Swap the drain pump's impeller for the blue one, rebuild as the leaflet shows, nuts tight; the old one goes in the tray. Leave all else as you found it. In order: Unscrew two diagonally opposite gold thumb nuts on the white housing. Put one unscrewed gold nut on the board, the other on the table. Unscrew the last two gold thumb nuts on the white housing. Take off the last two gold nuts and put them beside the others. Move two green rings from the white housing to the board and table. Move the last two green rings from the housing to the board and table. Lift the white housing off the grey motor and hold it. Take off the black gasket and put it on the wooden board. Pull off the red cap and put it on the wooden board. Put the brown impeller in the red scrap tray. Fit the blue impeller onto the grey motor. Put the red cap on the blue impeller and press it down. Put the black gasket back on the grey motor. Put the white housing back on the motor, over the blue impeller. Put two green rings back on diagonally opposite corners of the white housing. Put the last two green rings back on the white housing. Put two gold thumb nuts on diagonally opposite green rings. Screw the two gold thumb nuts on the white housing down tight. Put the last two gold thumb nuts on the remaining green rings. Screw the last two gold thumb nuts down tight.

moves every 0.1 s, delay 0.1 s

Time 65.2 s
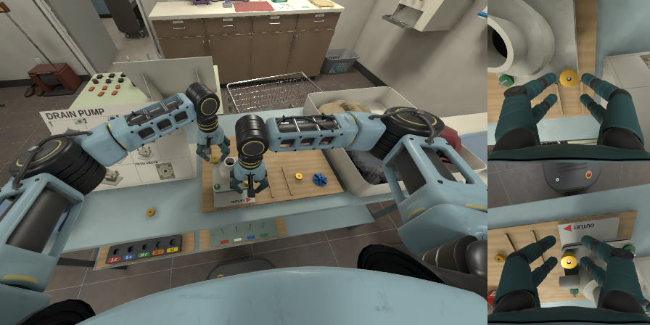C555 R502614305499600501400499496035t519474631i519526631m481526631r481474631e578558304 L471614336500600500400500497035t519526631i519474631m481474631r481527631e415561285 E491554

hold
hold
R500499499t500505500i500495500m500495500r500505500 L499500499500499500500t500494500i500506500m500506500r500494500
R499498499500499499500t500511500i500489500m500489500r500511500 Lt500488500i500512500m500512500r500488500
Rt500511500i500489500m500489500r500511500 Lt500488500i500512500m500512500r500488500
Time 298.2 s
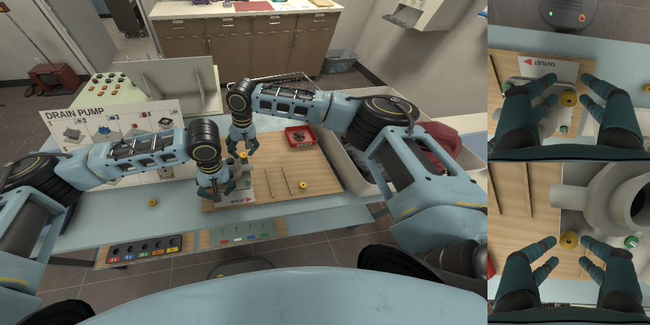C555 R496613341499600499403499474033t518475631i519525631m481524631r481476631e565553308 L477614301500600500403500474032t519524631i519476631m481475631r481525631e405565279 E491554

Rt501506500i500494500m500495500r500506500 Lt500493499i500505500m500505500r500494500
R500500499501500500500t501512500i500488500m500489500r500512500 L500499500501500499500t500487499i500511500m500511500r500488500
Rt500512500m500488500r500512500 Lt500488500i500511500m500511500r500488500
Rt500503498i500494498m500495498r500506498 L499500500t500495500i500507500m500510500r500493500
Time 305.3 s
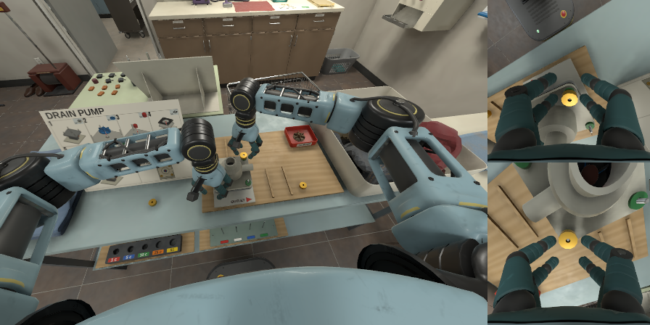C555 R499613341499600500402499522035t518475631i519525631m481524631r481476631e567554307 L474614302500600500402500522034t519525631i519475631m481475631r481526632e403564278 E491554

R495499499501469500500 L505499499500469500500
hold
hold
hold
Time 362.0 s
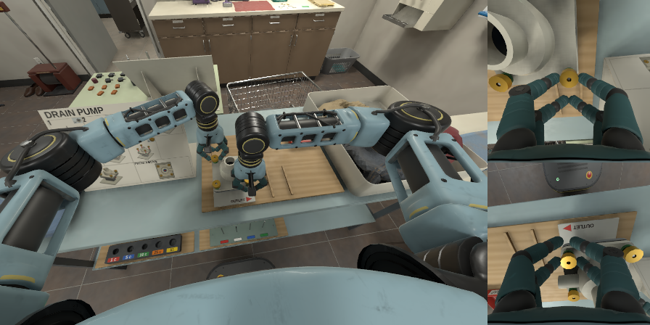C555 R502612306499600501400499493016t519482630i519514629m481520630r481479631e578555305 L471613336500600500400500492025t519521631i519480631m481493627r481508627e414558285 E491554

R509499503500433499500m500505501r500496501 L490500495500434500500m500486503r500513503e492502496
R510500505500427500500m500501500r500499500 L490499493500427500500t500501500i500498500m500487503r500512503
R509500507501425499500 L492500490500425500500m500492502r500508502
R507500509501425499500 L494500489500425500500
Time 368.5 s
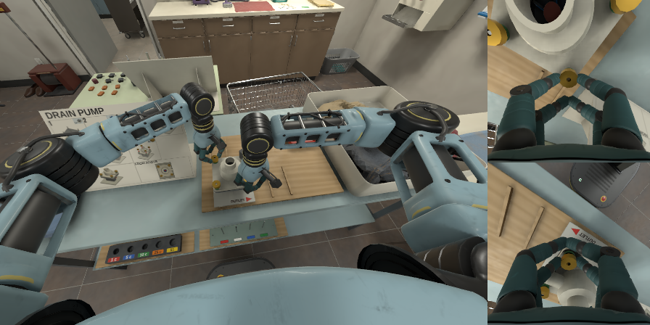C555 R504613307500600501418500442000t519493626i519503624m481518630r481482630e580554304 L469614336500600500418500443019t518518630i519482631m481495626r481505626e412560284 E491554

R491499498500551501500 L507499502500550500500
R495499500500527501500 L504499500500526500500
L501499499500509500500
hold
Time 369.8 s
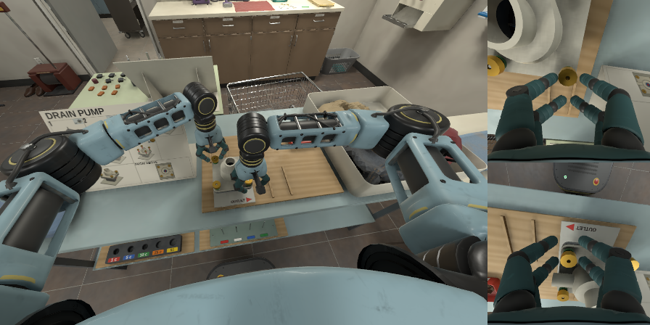C555 R503614307499600500407499462030t519476631i519523630m481525631r481475631e579556304 L469614336500600500408500461032t518524630i519476631m481487627r481513627e414559285 E491554

R508499506500425500500r500501500 L492499489500425499500r500509503e490505495
R505499508501425499500r500501500 L494499488500425499500m500495501e491506495
R503499510501425499500 L496499488500425500500r500503501e492506495
R501499511501429500500 L498499488500429500500e494506496
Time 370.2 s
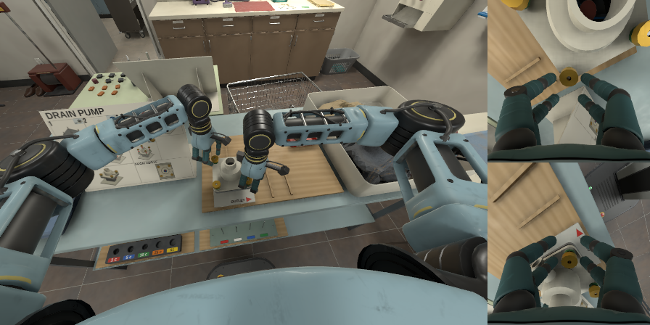C555 R506614310499600500471500404033t519475631i519525631m481526631r481475631e581553303 L467614333500600501472501404034t518525631i519474631m481477631r481523631e410561283 E491554

R500499507500450500500 L499500491500450500500m500499500
R500499503500474500500 L500500494500474500500r500501500
hold
hold
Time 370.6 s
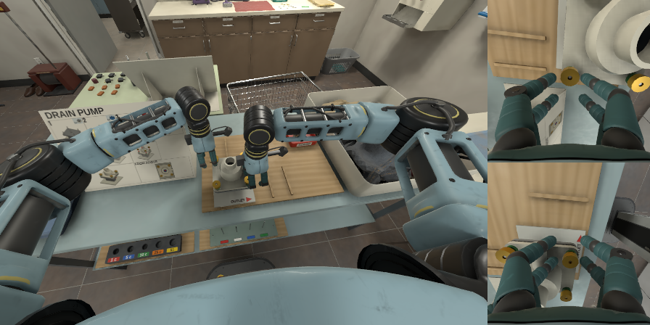C555 R506613313500600500525500403033t519475631i519525631m481526631r481475631e581552303 L467613331500600501526501403034t518525631i519474631m481476631r481524631e408562282 E491554

L500499499
Rt500505500i500495500m500494500r500507500 Lt500494500i500506500m500505500r500494500
R502500498t500512500i500489500m500488500r500513500 L501499498t500488500i500512500m500511500r500488500
R503501498500499500500i500489500m500488500r500513499 L503500498499500499500t500488500i500512500m500511500r500488500
Rt500502500i500498500m500497499r500503499 Lt500498499i500503499m500502500r500498499
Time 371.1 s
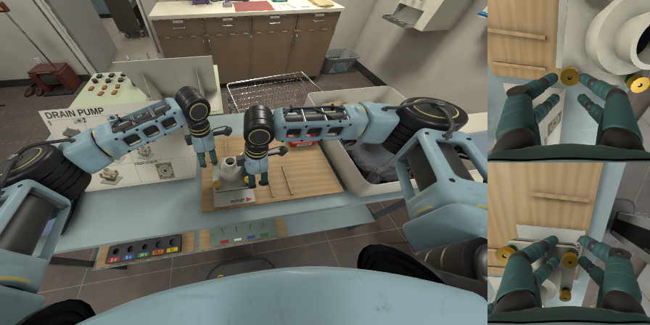C555 R506613312500600500526500403025t519480631i519521631m481522631r481480632e581552303 L467613331500600501526501404025t518520632i519479631m481480631r481520631e408562282 E491554

R502501499t500504497i500490495m500486494r500514493 Lt500490494i500517492m500512494r500487493
Rt500512493i500478488m500473486r500528485 Lt500481489i500531483m500524486r500475485
R502500498500504500500t500520489i500469481m500464479r500537478 L501500500500504500500t500475487i500537478m500530481r500470481
R502500495500525500500t500515491i500478485 L501499503501525500500t501476488i500535479m500521486r500479486
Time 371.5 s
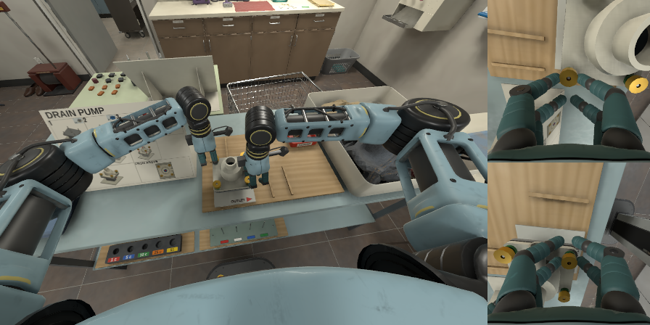C555 R506613312500600500527500404003t519489628i519508627m481519631r481482631e582552303 L468614331501600500527499404020t518518630i519482631m481493626r481506626e409562282 E491554

R502500492500548500500t500511494i500484490 L501499507501548500500t501475488i500537478m500522486r500479487
R500500489500566500500 L502499509501566500500
R498500489500573500500e497503501 L505499510500573500500e510492506
R496500490500575500500e494502502 L508499509500575500500e512491507
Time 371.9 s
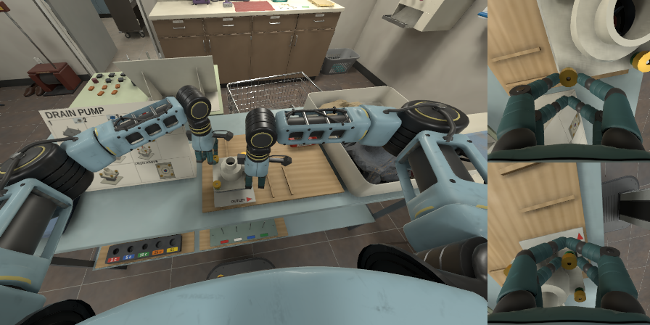C555 R507613310500600500482500402000t519492626i519502624m481518631r481483631e583554303 L467614333501600500482500402019t519517630i519482630m481494626r481504625e410562283 E491554

R494499491500575500500i500484490 L510499508500575500500e512492506
R492499492500575500500r500534479 L512499505501576500500e512494506
R491499494500571500500 L512499503501572500500
R493499497500551501500 L509499501501551500500
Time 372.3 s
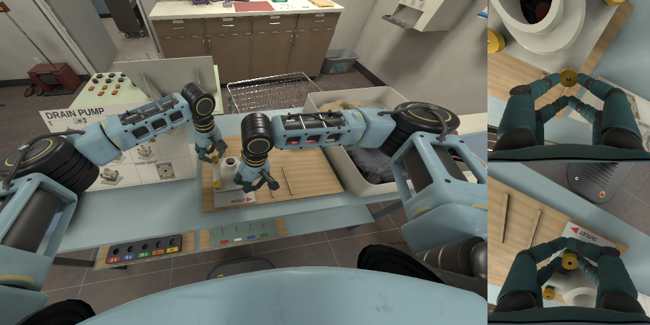C555 R505614306500600500412500452000t519492626i519503624m481519631r481484630e581555304 L469614336501600500412500452019t519517630i519482630m481494626r481504626e413559285 E491554

R497499498500527501500 L506499499500527500500
hold
hold
L501499498
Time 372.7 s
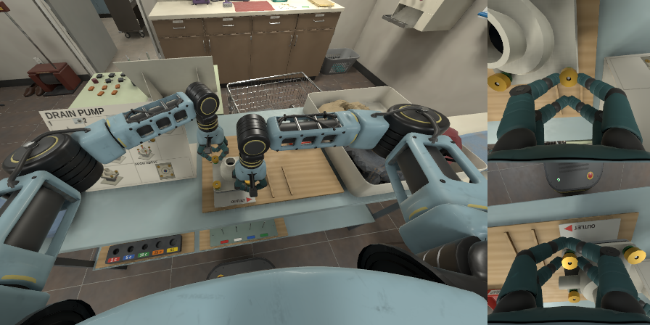C555 R503614305500600500400500494000t519492626i519503624m481519631r481484630e579556304 L471614337501600500400501495019t519517630i519482630m481494626r481504626e415559285 E491554

Lt500480492i500531484m500518490r500483490
R502499500501500500500t500505498i500491495m500472486r500527486 L502499498t500492498i500513496m500507497r500493497
R502498500t500494503i500507503m500489496r500509496 L504498497t500501500i500499500m500499500r500501500
Rt500484504i500520506m500503500r500494500 Lt500503500i500497500m500497500r500503500
R502498500500498500500t500484504i500522506m500505500r500491500 L503499497500497501500t500504499i500495500m500496500r500504500
R505499501500478500500m500505500r500490500 L498499497500477501500t500505499i500494500m500489502r500512502
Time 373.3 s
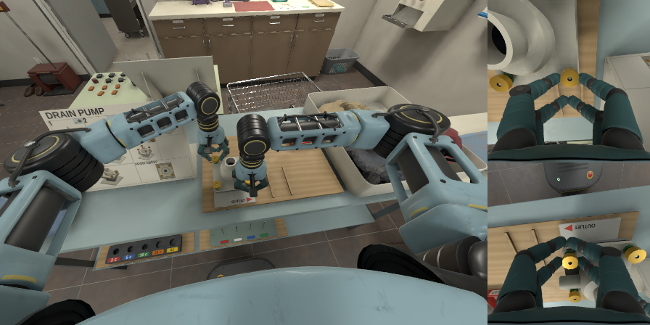C555 R503614306500600501400500495006t519486629i519508627m481521631r481483630e579556304 L472614337501600500400501495024t519521631i519481631m481492627r481506626e416558285 E491554

R508500502500454500500m500504500r500494501 L494500496500453501500t500504500m500487503r500514504
R510500503500435500500m500501500r500498501 L490500495500434500500t500504501m500488504r500513504e491503496
R509500505500427500500 L489500493501427500500t500500501m500492503r500509503
R507500507501425499500m500499500r500501500e507494498 L491500491500426500500r500506501
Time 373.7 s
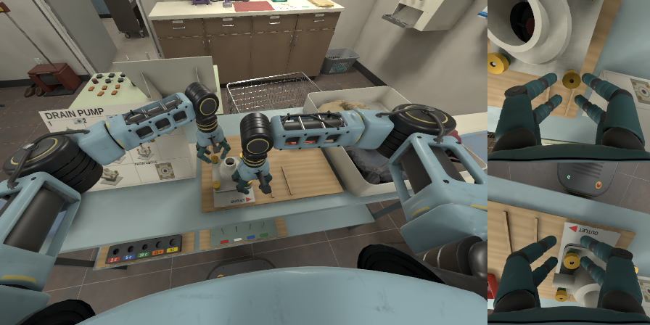C555 R505614307499600500411499454033t519475631i519525631m481526631r481474631e581555303 L470614336500600500412500453035t519527631i519475631m481480629r481519629e414559285 E491554

R506500509501425499500e505492499 L493500490500425500500t500498500m500497501r500504501
R504499510501425499500e502492500 L496500488500425500500m500498500
R502499510500428499500e499494501 L498500488500428500500
R500499508500448500500 L499499490500448500500
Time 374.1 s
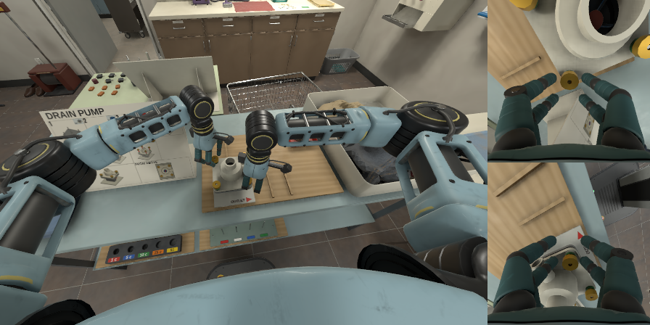C555 R507614310500600500481500402034t519475631i519525631m481525631r481475631e583553303 L468614333500600500481500402034t519526631i519475631m481476631r481524631e410561283 E491554

R500499504500472500500 L499500494500471500500
hold
hold
hold
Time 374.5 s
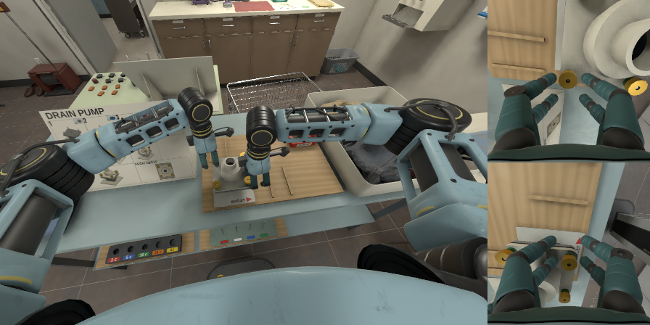C555 R507614312500600500526500403034t519475631i519525631m481525631r481475631e583552303 L468614331500600500527500404034t519526631i519475631m481475631r481525631e409562282 E491554

R498500498t500505500i500496500m500496500r500505500 L499499499500501500500t500495500i500504500m500505500r500495500
R497500498t500512500i500489500m500488500r500512500 L498499500t500488500i500511500m500512500r500488500
R497500498t500512500i500489500r500512500 Lt500488500i500511500m500512500r500488500
R498499498500499500500t500505500i500490500m500489500r500507500 Lm500507500r500495500
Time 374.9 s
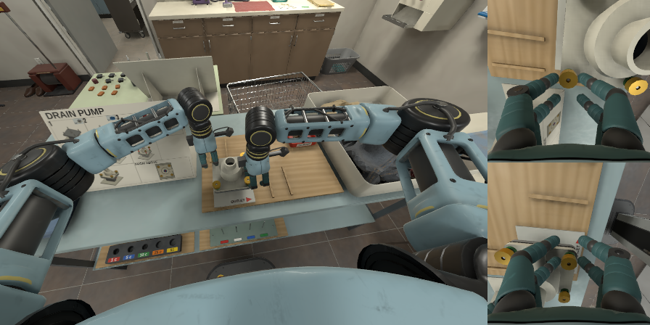C555 R506614312500600500526500403021t519482631i519519631m481520631r481481631e582552303 L468614331500600500527500404023t519519631i519480631m481482631r481518631e409562282 E491554

Rt500504500i500496500m500501499r500500499 L499499499t500492496i500513495m500511495r500489495
R498500498500504500500t500501500i500501500m500496499r500505499 L499499500500504500500t500482491i500527486m500522487r500477487
R498500494500525500500t500507497i500492496m500487495r500515494 L499499503500525499500t500475486i500537477m500530479r500469479
R499499490500549500500t500515492i500479489m500473488r500528487 L499499507500549499500i500535479m500522485r500477484
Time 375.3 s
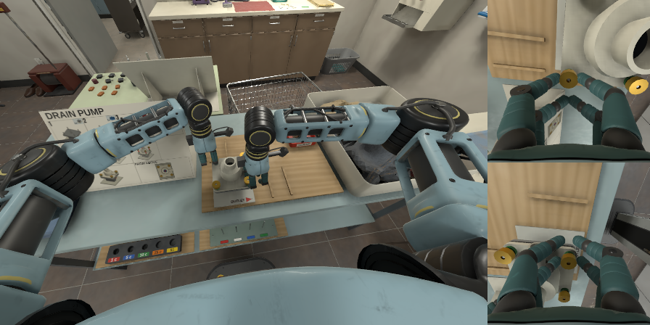C555 R506614312500600500524500403010t519488631i519514631m481520632r481481632e581552303 L468614331500600500524500403020t519518631i519482631m481495626r481506627e408562282 E491554

R497499487500566500500t500522488i500468480m500462478r500539477 L500499509501566499500t499473487i500537478m500523485r500476484
R495499487500573500500t500518490i500473482m500461476r500541475e496503501 L502498510501573500500e509493506
R493499488500574500500i500475483m500461476r500540475 L505498509501575500500e509490506
R491499490500575500500 L507499509501576500500
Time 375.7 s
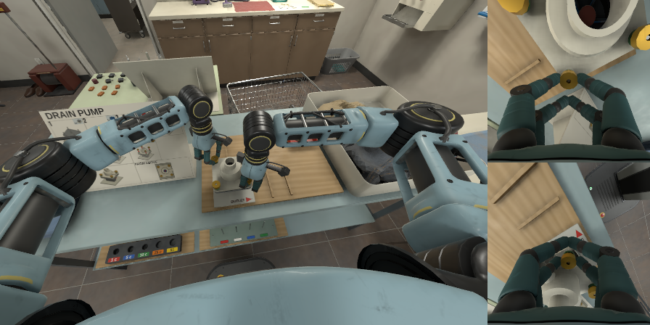C555 R505614308500600500451500413000t519495627i519505627m481517631r481482632e581554303 L468614334500600500451500413019t519517630i519482631m481495626r481505626e410561283 E491554

R489499492500575500500 L509498507500576500500
R489499494500571501500 L510498505500571500500
R492499497500550501500 L508498504501550500500
R496499498500526501500 L505498502501527500500
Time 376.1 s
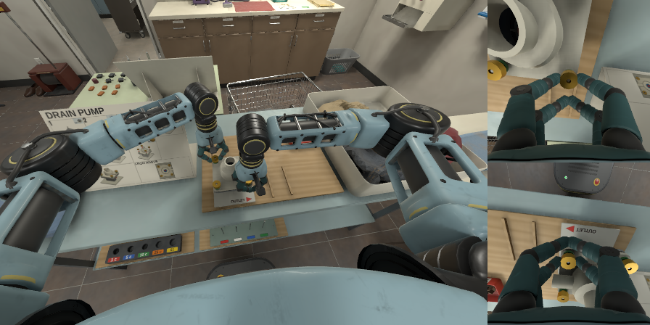C555 R502613306500600501402500481000t519495627i519505627m481517631r481482632e578556304 L471614336500600499402500481019t519517630i519482631m481495626r481505626e414559285 E491554

hold
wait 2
R501499500t500516490 L501498502t500478490i500531484m500519488r500480488
R502499500t500509495i500483490m500470484r500532483 L501497503501499499500t500491497i500513495m500508496r500492496
R503500500t500494501i500502500m500489495r500513495 Lt500501500i500499500m500499500r500501500
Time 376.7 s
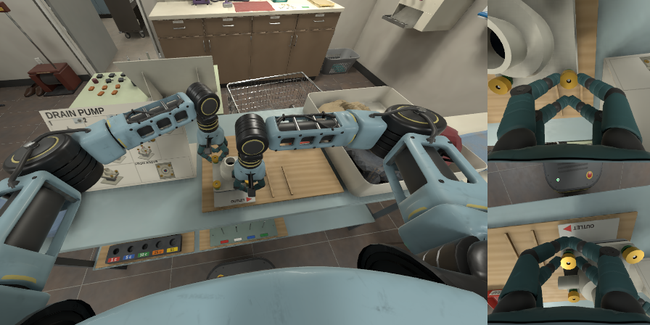C555 R502613306500600500400500495000t519495627i519505627m481517631r481482632e578557305 L471614336500600500400500496019t519518631i519482631m481495626r481505626e415559286 E491554

R503500500500496500500t500482503i500518504m500505499r500496499 L501497502501495500500t500503500i500497500m500497500r500503500
R506499502500475500500t500482503i500520504m500507499r500493499e505494499 L498498501500475500500t500504500i500496500m500496500r500504500
R509499503500451500500m500507500r500492500e508493498 L494498498500451500500t499506500i500493500m500488502r500512502
R511499504500434500500m500505500e509492497 L491499494500434500500t499506500i500496500m500486504r500514503e491502496
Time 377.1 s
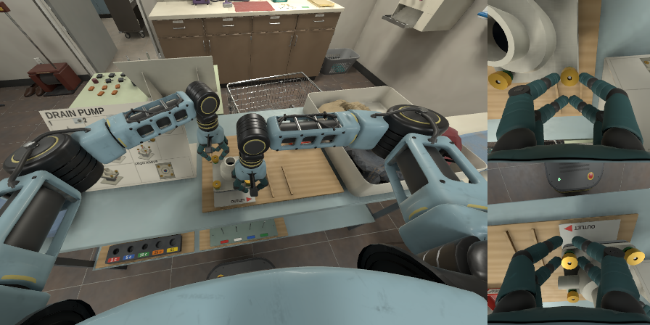C555 R503613306499600500401499487019t519481630i519516630m481522631r481480631e579556304 L471613337501600501401501487027t519522631i519479631m481492627r481508627e415559285 E491554

R510499505500427500500m500502500r500498500 L490499491500427500500t499504500m500487504r500513503e490504495
R508499507500426500500m500499500 L492500489500425499500t500499500m500491502e490504495
R506500509501425500500m500499500 L494500488500425499500m500495501r500505501e491506495
R503500510501425500500 L496500488500425499500r500503501e492507495
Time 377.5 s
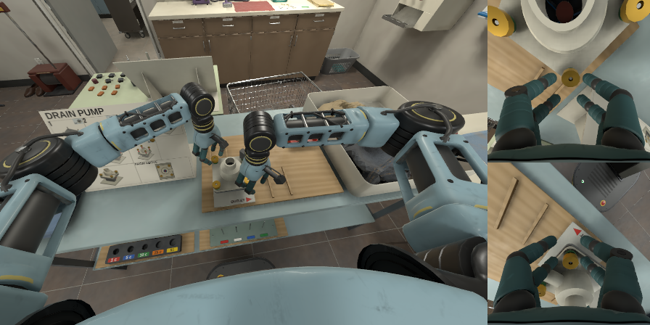C555 R506613308499600499442499419033t519475631i519524631m481526631r481475631e582554303 L468614335500600501442501419036t518527631i519475631m481478630r481522630e411560284 E491554

R501499510501429500500 L498500488499429500500e495507496
R500499507501450499500 L499500491499450500500
L499500495500474500500
R500500500500491500500 L500499498
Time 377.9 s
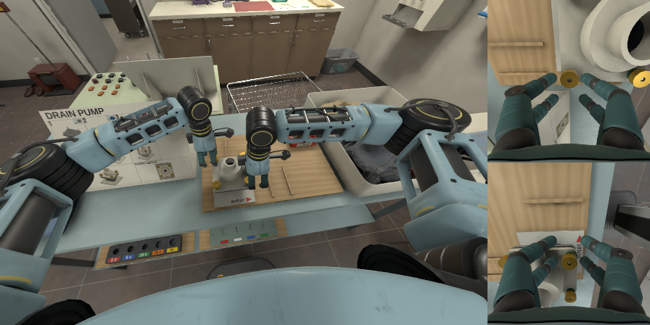C555 R507613312499600499520500402033t519475631i519525631m481525631r481475631e582552303 L468614331500600501520501402033t519525631i519475631m481476631r481525631e409562282 E491554

R500499499500498500500
Lm500499500
Rt500505500i500495500m500495500r500505500 Lt500494500i500506500m500505500r500494500
R499500498t500511500i500489500m500489500r500511500 L499500498499500500500t500488500i500512500m500511500r500488500
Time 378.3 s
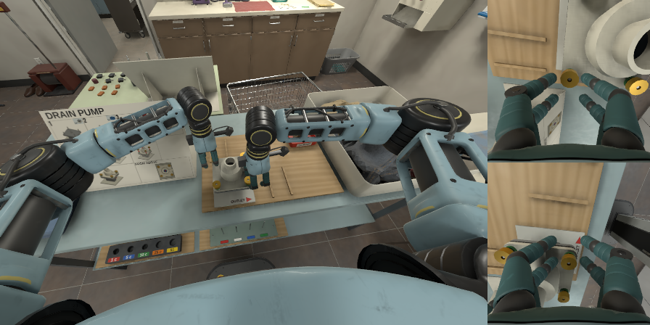C555 R507613312500600499527500404033t519475631i519525631m481525631r481475631e582552303 L468614331500600501527501404033t519525631i519475631m481476631r481525631e409562282 E491554

R498501498t500511500i500489500m500488500r500511500 L499501497t500488500i500512500m500511500r500488500
Rt500505500i500495500m500494500r500506500 Lt500498499i500502499m500502499r500498499
Rt500503498i500493497m500491496r500510496 Lt500490495i500516492m500512494r500488494
Rt500510494i500482490m500478489r500523489 Lt500481490i500531483m500524486r500476486
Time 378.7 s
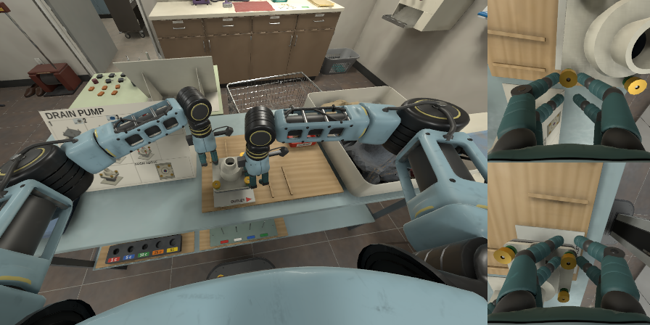C555 R506613312500600500527500404013t519486631i519515631m481519632r481480632e582552303 L468614331500600500527500404022t519518632i519480632m481485631r481514631e408562282 E491554

R499500498500504500500t500518489i500471482m500466480r500535480 L499500500500505500500t500476488i500537478m500530482r500470481
R499500494500525500500t500517490i500474483m500464478r500536478 L499500503500525500500m500521487r500479486
R498499490500549500500t500512493i500481488m500465479r500535479 L498500506500549500500t500475488i500538478m500522487r500478486
R496499488500567500500i500482488 L500499509500566500500
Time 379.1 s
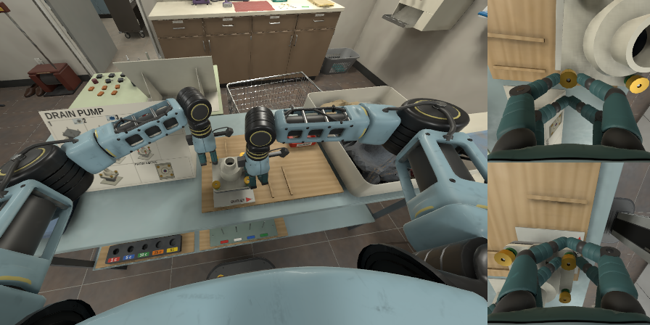C555 R506614312500600500519500402000t519493626i519503625m481517630r481482631e582553303 L467614331500600500519500402019t519517630i519482630m481495625r481505626e408562282 E491554

R494500488500573500500e496504501 L502499510500573499500e508491506
R491500489500575500500e495505502 L505499510500575499500
R490500491500576500500e492504503 L507499508501575499500
R488500494500576501500e490506503 L509499506501575500500
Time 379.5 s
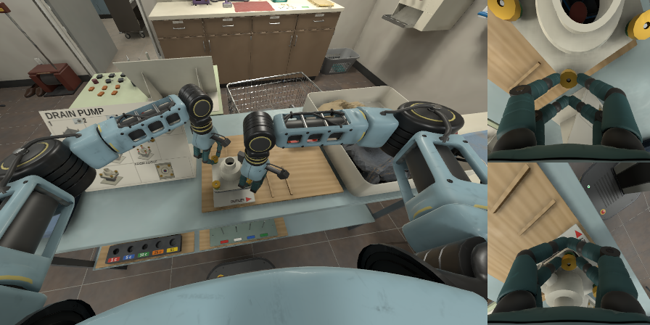C555 R506614308500600500442500418000t519493626i519503625m481517630r481482630e581554304 L468614335500600500441500419019t519517630i519482630m481495626r481505626e411560284 E491554

R488500497500572501500e490506503 L510499504501571500500
R491499499500551501500e493505502 L507499502500550500500
R495499501e497502501 L504499501500526500500
R498499502500510500500
